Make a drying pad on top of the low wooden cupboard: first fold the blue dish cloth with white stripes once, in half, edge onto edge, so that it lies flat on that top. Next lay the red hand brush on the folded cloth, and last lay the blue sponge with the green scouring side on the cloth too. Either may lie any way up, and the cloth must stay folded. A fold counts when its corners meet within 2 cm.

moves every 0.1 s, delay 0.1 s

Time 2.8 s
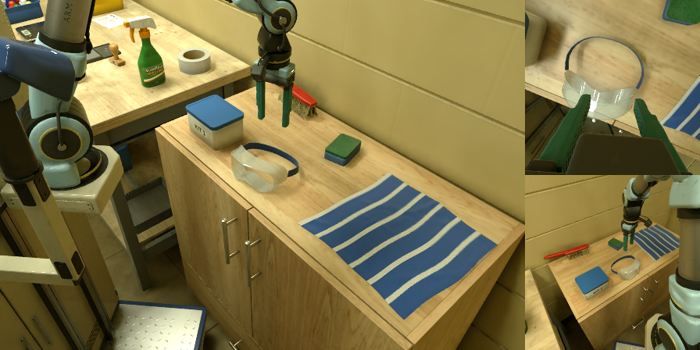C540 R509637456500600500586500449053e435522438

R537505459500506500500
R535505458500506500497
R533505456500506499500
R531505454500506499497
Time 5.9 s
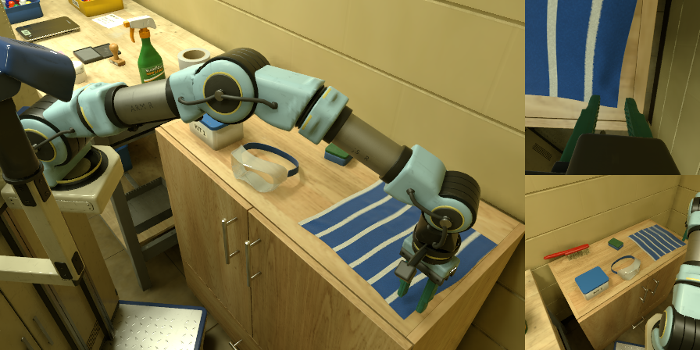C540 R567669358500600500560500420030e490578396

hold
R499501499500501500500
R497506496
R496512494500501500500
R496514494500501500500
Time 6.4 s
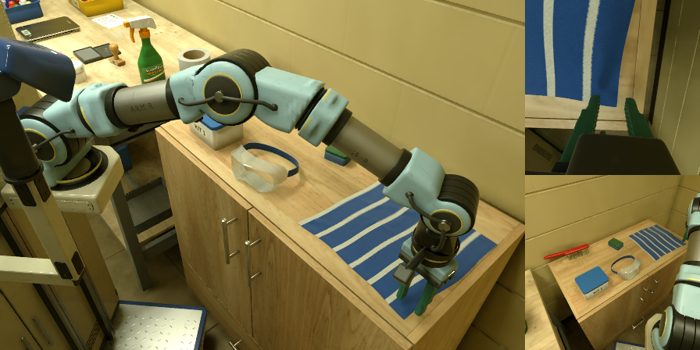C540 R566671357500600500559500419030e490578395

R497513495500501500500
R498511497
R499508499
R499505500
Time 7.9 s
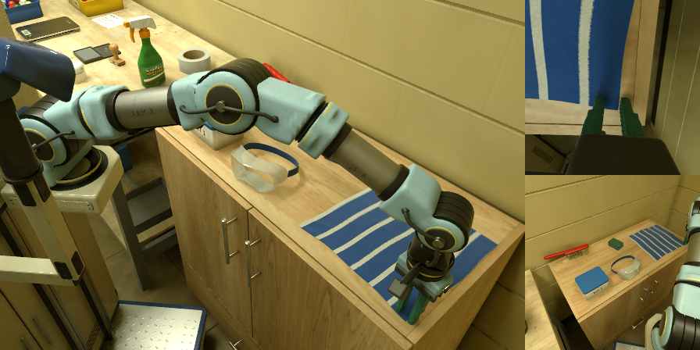C540 R565677355500600500558501419014e490581394

R497503503
R497502503500500499495
R497502503
R497503503
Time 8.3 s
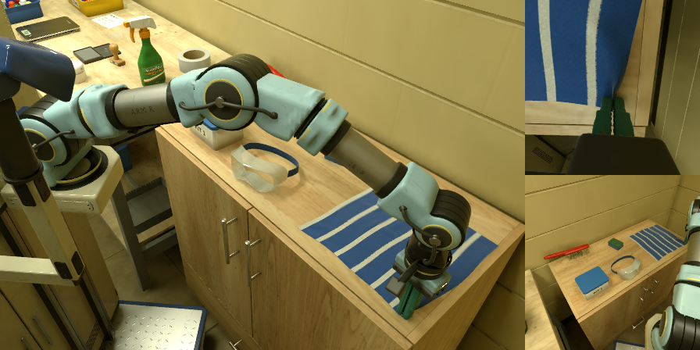C540 R565677356500600500558500419002e490579395

R497503503
R497502502500500501500
hold
hold
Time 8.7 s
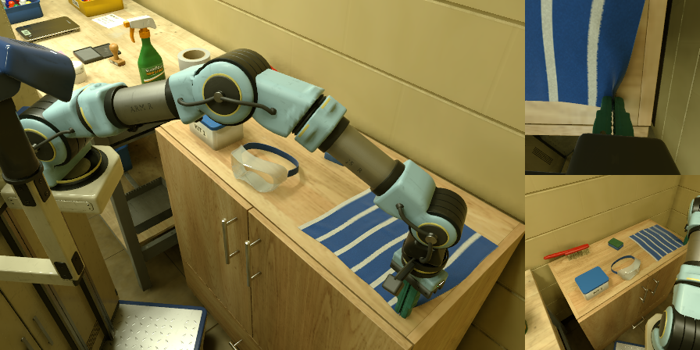C540 R564677357500600500558500419002e490578395

R497495505
R494487509
R491475515
R487468520
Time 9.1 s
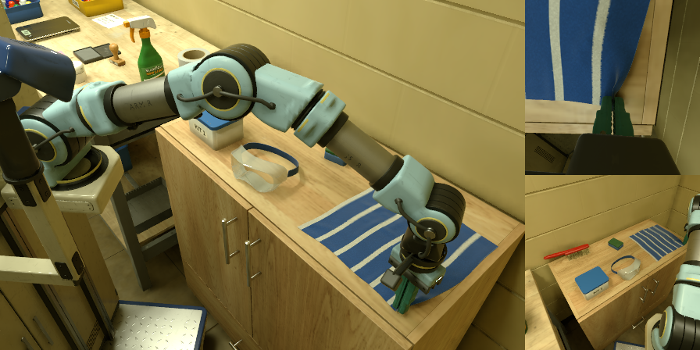C540 R563674359500600500558500419002e489575397

R485463525
R483464527
R481465529
R480468531
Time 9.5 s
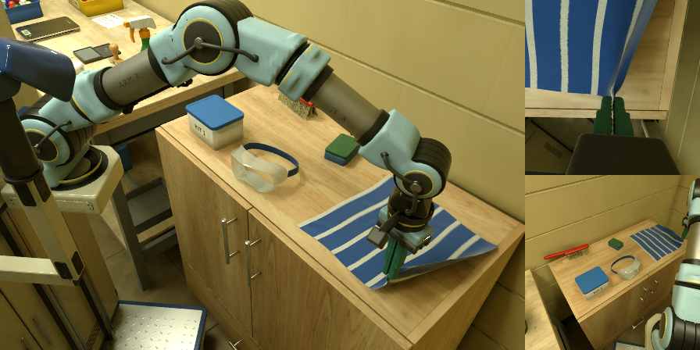C540 R557660369500600500558500419002e482559404

R480473531
R481478530
R485484524
R490491516
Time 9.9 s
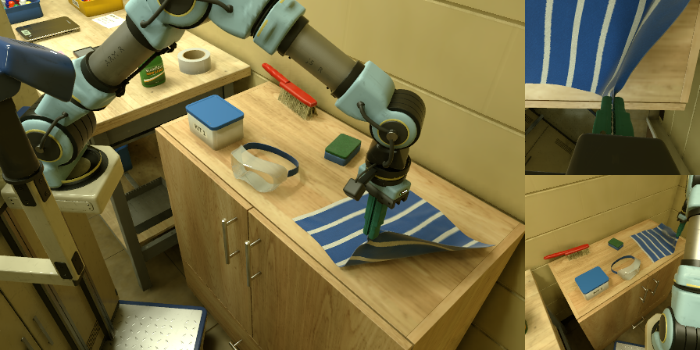C540 R549648383500600500558500419002e473546413

R495496508
hold
hold
hold
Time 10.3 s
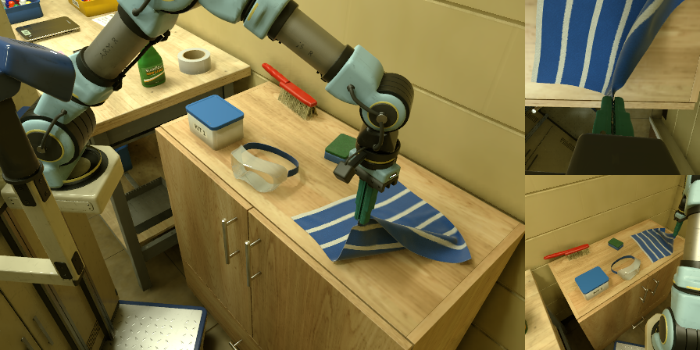C540 R546646387500600500558500419002e470543415

hold
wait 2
R492499501
R484500503499501500500
R477500508
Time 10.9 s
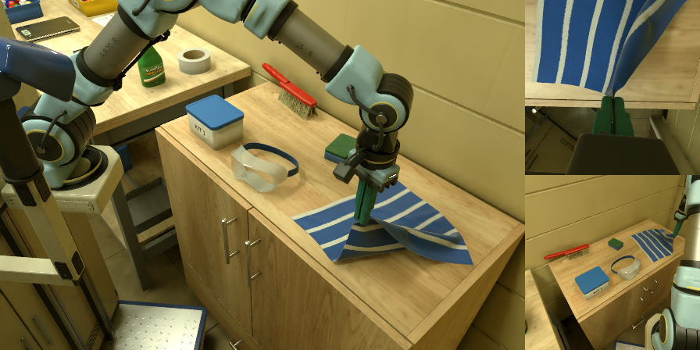C540 R545646387500600500558501419002e469542416

R472502514500502500500
R471507523500504500500
R474513530500505500500
R477520531500505501500
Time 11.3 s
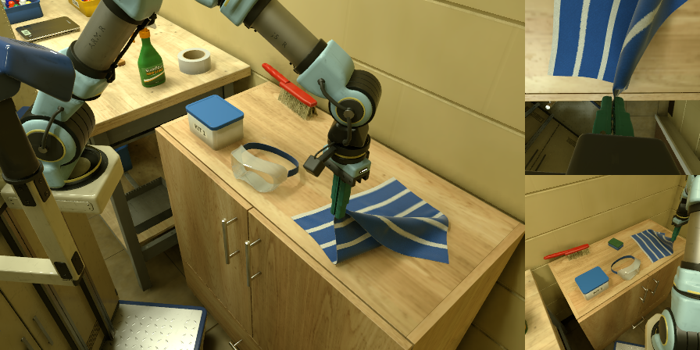C540 R534647393500600500555500417002e462536419

R480524528500504501500
R482529526500504500500
R483532523500504500500
R486531519500503500500
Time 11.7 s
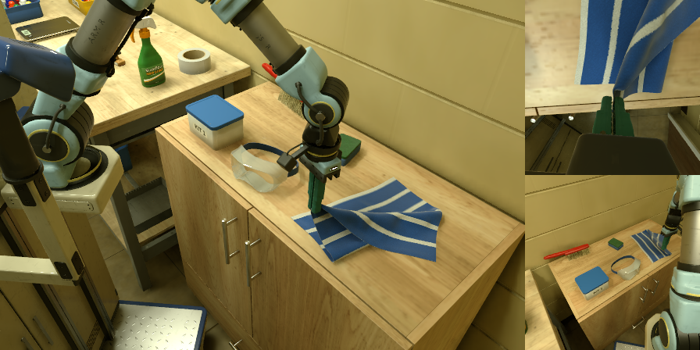C540 R526658406500600499550500413002e460534425

R489529515500502500500
R493523510
R496515506501501500500
R497506502
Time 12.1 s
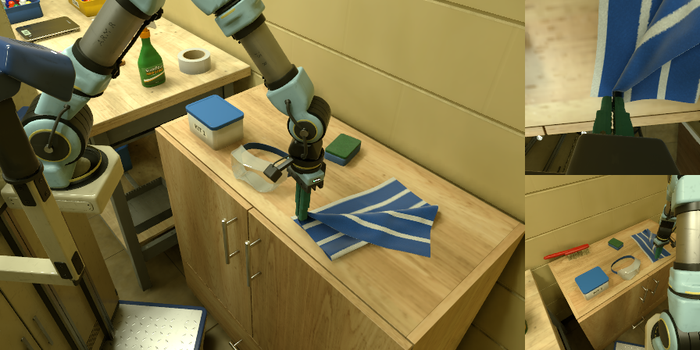C540 R521671413500600499547500412002e464538428

R499501500
R500499500
hold
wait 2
R499504500
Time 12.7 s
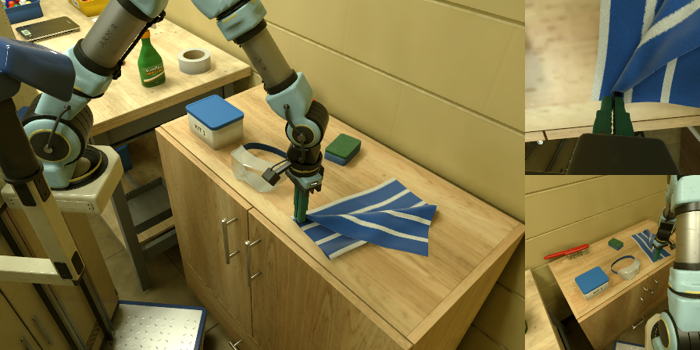C540 R520672414500600500546500411002e465539428

R499508500
R499508501
R499505501500500499514
R499503502500500500513
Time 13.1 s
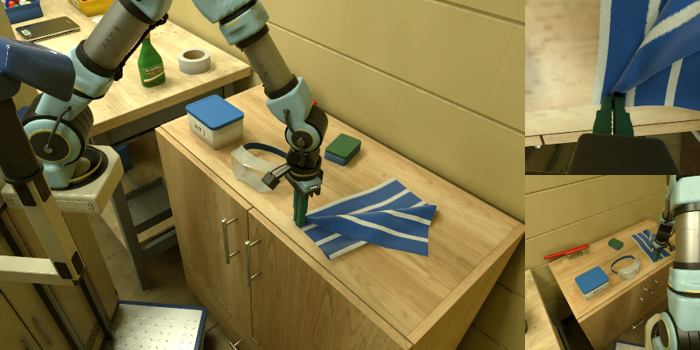C540 R520675414500600500546500411002e467540428

R498501502500500500526
R497499504
R496497506500500500518
R496494508
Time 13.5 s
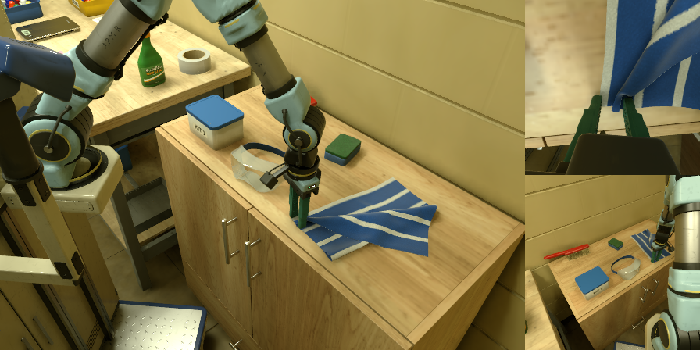C540 R519676415500600500546500411030e467540429

R496490507
R497485505
R500480501
R507472497
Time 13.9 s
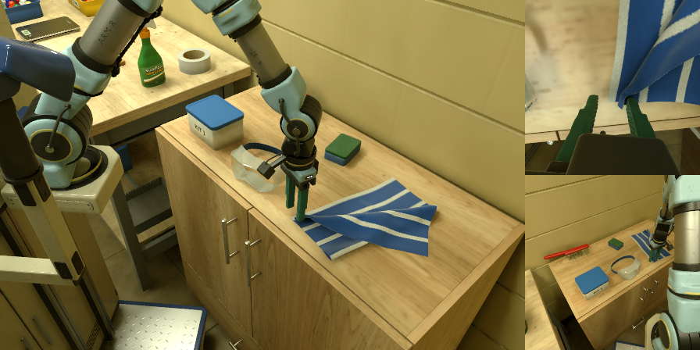C540 R518671418500600500546500411035e463537430

R517466493e490492502
R530471489
R541481485500499500503
R547492482
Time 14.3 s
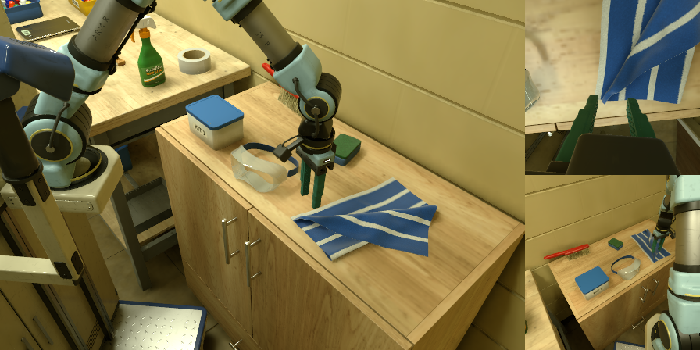C540 R528659414500600500547500411035e460535430

R550499481500499499496
R550501482500498499500
R550501481500498499494
R550502481
